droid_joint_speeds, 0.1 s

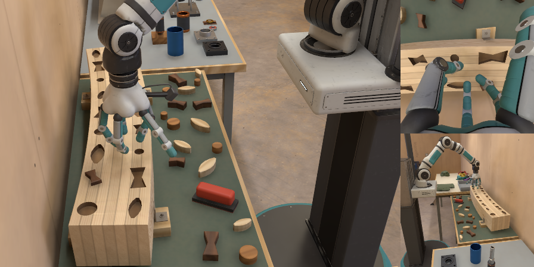R joints -23 35 92 0 52 -7, 599 228 201, 1 0 -100, 86 51 0, 37, tips 0 -26 147, 113 -36 129, 16 22 146, -16 21 147, -53 -17 151. Torso joints 695. Base. Camera 580 1144 826, -13 -82 -56, -99 15 0

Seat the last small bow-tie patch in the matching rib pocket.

[0.05, -0.39, 0.84, -0.05, -0.44, -0.61, 0.77, 0.000, 0.000, 0.000, 0.000, 0.000, 0.000, 0.000, 0.000, 0.000, 0.000, 0.000, 0.000, 0.010, 0.003, -0.003, 0.000, 0.000, 0.000, 0.00]
